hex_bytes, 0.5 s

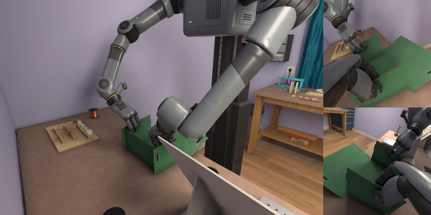R -126 352 741, 24 95 20, 65 0 -76, 0, tips 17 42 122, 24 55 123, 6 55 124, -13 55 121. L 17 351 576, 24 95 20, 65 0 -76, 0, tips 16 -38 122, 24 -52 123, 6 -52 124, -13 -52 121. Base. Camera 445, -1 34 94, 100 2 0

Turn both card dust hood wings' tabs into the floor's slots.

8AB7ED73F7F06B1803FFF8008008008008008008008008008008008008A381F74D7F96B2812FFF8008008007FF7F580E800800800800800800800800800
